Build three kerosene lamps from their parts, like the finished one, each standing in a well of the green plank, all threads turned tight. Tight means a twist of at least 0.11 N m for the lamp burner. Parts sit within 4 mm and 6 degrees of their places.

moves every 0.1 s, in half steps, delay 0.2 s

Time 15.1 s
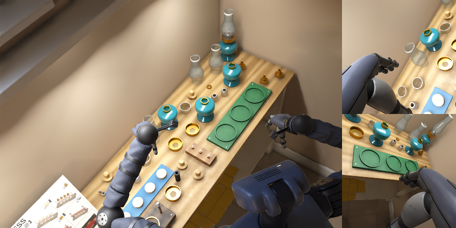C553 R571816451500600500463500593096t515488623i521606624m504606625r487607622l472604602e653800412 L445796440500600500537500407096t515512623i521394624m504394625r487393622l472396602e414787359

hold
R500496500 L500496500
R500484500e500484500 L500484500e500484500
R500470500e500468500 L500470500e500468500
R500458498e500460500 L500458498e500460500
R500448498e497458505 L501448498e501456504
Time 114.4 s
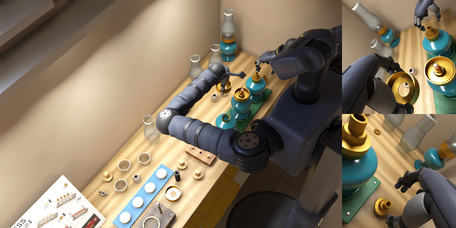C553 R584851574500600500412500548055t515511624i524582625m506582625r490540566l479539559e664758532 L528813523500600500474500403065t515495624i524415625m507414625r490457556l478459551e467762436

L589498555500504500500
L588500557502504500500
L588504557502504500500e584498558
L580510551e582496551
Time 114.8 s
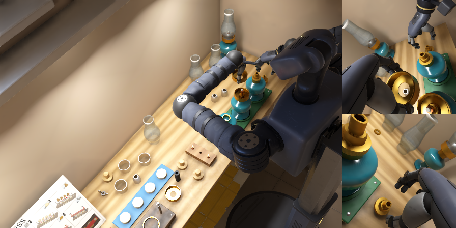C553 R584851574500600500412500548055t515511624i524582625m506582625r490540566l479539559e664758532 L547812536500600499472499404065t515495624i524415625m507414625r490457556l478459551e482762453

L568514544502502501500
L551518533502504500500
L534522521
L517518510502502500500
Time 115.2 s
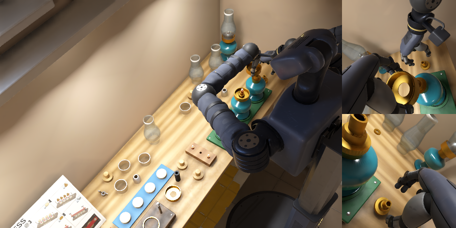C553 R584851574500600500412500548055t515511624i524582625m506582625r490540566l479539559e664758532 L564814547500600499469499405065t515495624i524415625m507414625r490457556l478459551e500762464

hold
L498500500
hold
hold
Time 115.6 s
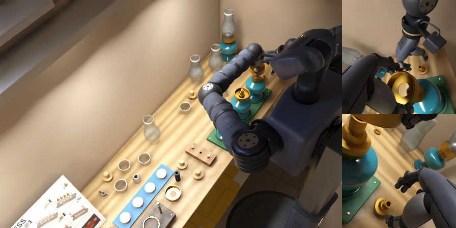C553 R584851574500600500412500548055t515511624i524582625m506582625r490540566l479539559e664758532 L568817549500600500468500405065t515495624i524415625m507414625r490457556l478459551e506764466

hold
hold
L499498496
hold
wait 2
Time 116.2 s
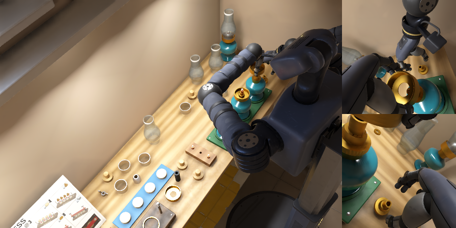C553 R584851574500600500412500548055t515511624i524582625m506582625r490540566l479539559e664758532 L568817549500600500468500405065t515495624i524415625m507414625r490457556l478459551e506764466

R500528500 L501516498500512502500
R500554500 L505530495501524504500
R500564500 L503536497501526504500
R498560500 L500534498500524502500
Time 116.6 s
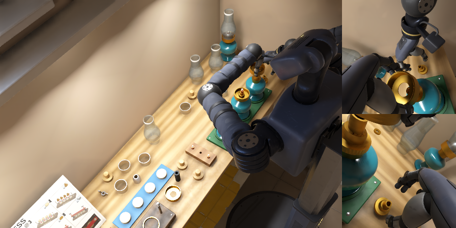C553 R584853574500600500412500548055t515511624i524582625m506582625r490540566l479539559e663760532 L568818549499600500464500407065t515495624i524415625m507414625r490457556l478459551e506765466

R500548498 L500528498500516500500
R500532500 L500522498
R502518500 L500516498
R500508498 L502512500
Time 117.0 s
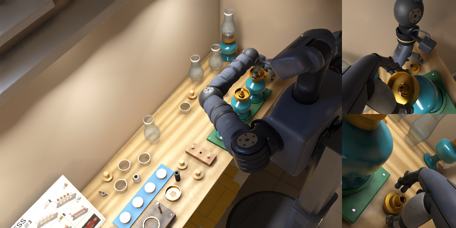C553 R584866574500600499412500548055t515511624i524582625m506582625r490540566l479539559e659767533 L568826548498600501449500414065t515495624i524415625m507414625r490457556l478459551e507769465

L500512500e505518495
R500500502 L500514498e504522493
L500508498e503514495
hold
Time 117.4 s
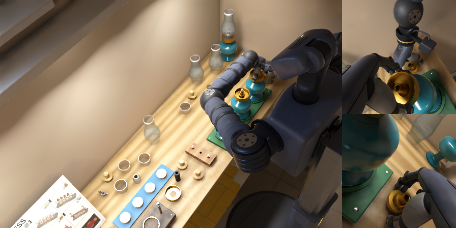C553 R584869574500600500412500548055t515511624i524582625m506582625r490540566l479539559e658769533 L568829548498600501449500414065t515494624i524415625m507414625r490457556l478459551e508771464

hold
R500498498502498500500t500509500i499491500m500491500 Lt500494500i500503500m500503500
Rt500512500i499488500m500488500 Lt500501500i500501500m500501500
R500500500t500512500i500488500m500488500 Lt500502500i500499500m500499500
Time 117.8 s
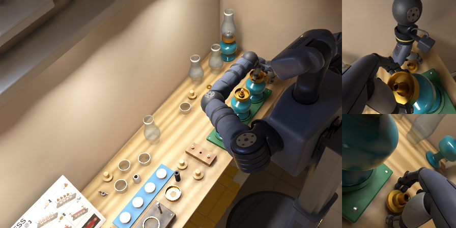C553 R584869574500600500412500548055t515511624i524582625m506582625r490540566l479539559e658769533 L568830548498600501449500414065t515494624i524415625m507414625r490457556l478459551e508773464

Rt500509500i500495500m500495500 L500496498t500503500i500497500m500497500
Rt500503499i500499499m500499499 L500484498t500503500i500496500m500496500
Rt501510498i499496499m500496498r500500498l500500498 L498468500t500504500i500493500m500494500r500501502l500501502
Rt501516496i499493498m500492497r500500497 L498452500r501503503l501503503
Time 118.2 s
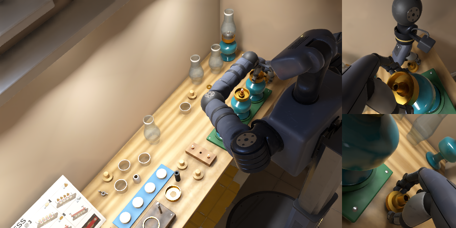C553 R584869574500600500412500547038t515519625i524572626m506572626r490540566l479539559e658769533 L568830548498600501449500414069t515497624i524413625m507412625r490457556l478459551e508773464

R500498500t501517496i499492498l501500497 L495438497r500501505l501502505
R500484498t501518496i499490498m500490497r500500497 L484422492r500501503
R500468498r500500497l501501498 L474414484r499499505e458452498
R498454500500488500500r500500497l500500498e510466506 L464420478l500500502e451438493
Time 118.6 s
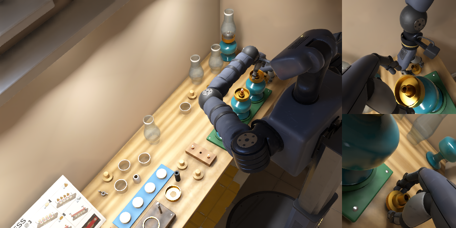C553 R584869574500600500412500547037t515520624i524572625m506573625r490540563l479539557e658768533 L568820548498600501449500414079t515500624i524407625m507406625r490459559l479461554e506769464

R500446498500476500500r500500497l500500498e508462506 L457432475500500498500e445442486
R498432499500470500500 L448440471r500500502l500500502e442444479
R497414497498464500500r500501497l500501498 L438442465e435446468
R494398493498462500500 L429444459l501500502e433456460
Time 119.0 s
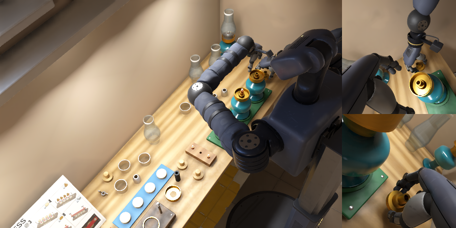C553 R584860574500600500408500539037t515520624i524572625m507572625r490540560l479540554e660762534 L560803544498600501449500414080t515501624i524407625m507406625r489458564l478461557e495757463

R493394487500462500500 L424450456r500501501
R487396480500462500500t502517496r499501499l500501498 L421458453
R479400472500462500500 L419462453
R470412460500462500500 L417468454
